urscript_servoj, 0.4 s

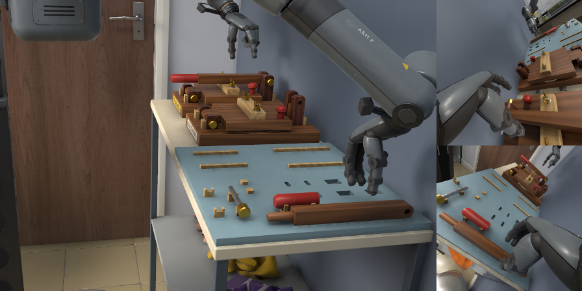R joints 69 76 -124 48 -9 69 53, 511 -530 889, -3 -14 -99, 19 97 -14, 38, tips 17 19 124, 26 74 125, 6 74 124, -13 40 66. L joints 54 64 -53 80 120 -54 -57, 652 234 979, 8 -19 -98, -38 90 -21, 56, tips 17 3 124, 28 -95 125, 6 -44 75, -13 -41 66. Torso joints 703. Base. Camera -91 -1167 1246, 41 85 -34, 91 -41 6
servoj([1.2025, 1.3338, -2.1603, 0.8418, -0.1646, 1.1985, 0.9215]) # right
rq_move(153) # right
set_thumb([0.017, 0.019, 0.124]) # right
set_index([0.026, 0.074, 0.125]) # right
set_middle([0.006, 0.074, 0.124]) # right
set_ring([-0.013, 0.040, 0.066]) # right
servoj([0.9464, 1.1186, -0.9191, 1.3881, 2.0952, -0.9510, -0.9892]) # left
rq_move(107) # left
set_thumb([0.017, 0.003, 0.124]) # left
set_index([0.028, -0.095, 0.125]) # left
set_middle([0.006, -0.044, 0.075]) # left
set_ring([-0.013, -0.041, 0.066]) # left
set_torso([0.703])
set_base([0.000, 0.000, 0.0000])

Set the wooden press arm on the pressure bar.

servoj([1.1868, 1.3280, -2.1439, 0.8318, -0.1687, 1.1986, 0.9207]) # right
servoj([0.9579, 1.1385, -0.9112, 1.4111, 2.0973, -0.9625, -0.9651]) # left
set_thumb([0.017, 0.002, 0.124]) # left
set_index([0.028, -0.096, 0.125]) # left
set_torso([0.689])
